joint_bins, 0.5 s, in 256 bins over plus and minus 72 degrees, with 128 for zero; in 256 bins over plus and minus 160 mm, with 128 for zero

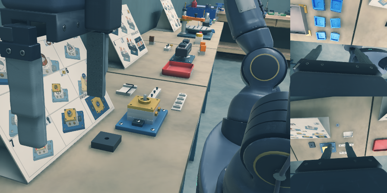R joints 3 27 15 47 -28 103 1, 531 -302 357, 10 0 -100, 1 -100 0, 44. L joints -9 -11 -19 97 -23 90 -11, 303 385 283, 0 0 -100, 0 -100 0, 110. Torso joints 530. Base. Camera 167 624 402, 23 -90 -36, -96 -27 7

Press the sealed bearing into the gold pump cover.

133 137 126 130 128 117 125 101 128 128 128 128 128 128 128 255 128 128 128 128
